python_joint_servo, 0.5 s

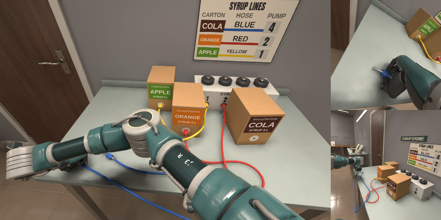R joints 79 -8 -99 68 -129 99 -49, 566 146 856, 7 6 -100, 63 -77 -1, 3, tips 18 34 106, 18 59 107, 7 44 65, -10 41 58, -21 40 52. Torso joints 680. Base. Head -24 40. Camera 131 -35 1411, 69 -31 -65, -41 -91 0
arm.servo_j([1.372, -0.142, -1.722, 1.191, -2.259, 1.736, -0.862])
arm.gripper.move(0.003)
arm.move_thumb(0.018, 0.034, 0.106)
arm.move_index(0.018, 0.059, 0.107)
arm.move_middle(0.007, 0.044, 0.065)
arm.move_ring(-0.010, 0.041, 0.058)
arm.move_little(-0.021, 0.040, 0.052)
torso.move(0.680)
base.move(0.000, 0.000, 0.000)
head.move(-0.426, 0.706)

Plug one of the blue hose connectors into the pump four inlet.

arm.servo_j([1.471, -0.076, -1.594, 1.263, -2.130, 1.861, -0.821])
arm.gripper.move(0.000)
arm.move_thumb(0.021, 0.055, 0.093)
arm.move_index(0.023, 0.039, 0.094)
arm.move_middle(0.007, 0.044, 0.064)
arm.move_ring(-0.011, 0.042, 0.057)
arm.move_little(-0.021, 0.041, 0.051)
head.move(-0.424, 0.707)
